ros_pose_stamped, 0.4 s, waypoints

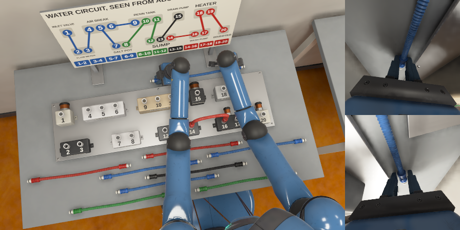R 736 -188 20, 13 -42 -90, 99 1 14, 29. L 733 193 19, 11 43 -90, -99 -1 -13, 20. Base. Camera 270 206 1361, 21 -4 -98, -16 -99 0
right_pose: {position: {x: 0.7364, y: -0.1881, z: 0.0197}, orientation: {x: 0.696, y: 0.681, z: -0.105, w: 0.201}}
right_gripper: {position: 0.0290}
left_pose: {position: {x: 0.7335, y: 0.1934, z: 0.0192}, orientation: {x: -0.702, y: 0.675, z: 0.112, w: 0.199}}
left_gripper: {position: 0.0202}
base: {forward: 0.0000, left: 0.0000, turn_left: 0.000}

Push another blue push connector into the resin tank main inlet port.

right_pose: {position: {x: 0.7363, y: -0.1879, z: 0.0204}, orientation: {x: 0.695, y: 0.681, z: -0.106, w: 0.204}}
right_gripper: {position: 0.0000}
left_pose: {position: {x: 0.7330, y: 0.1934, z: 0.0189}, orientation: {x: -0.702, y: 0.674, z: 0.106, w: 0.202}}
left_gripper: {position: 0.0000}
base: {forward: 0.0000, left: 0.0001, turn_left: 0.000}
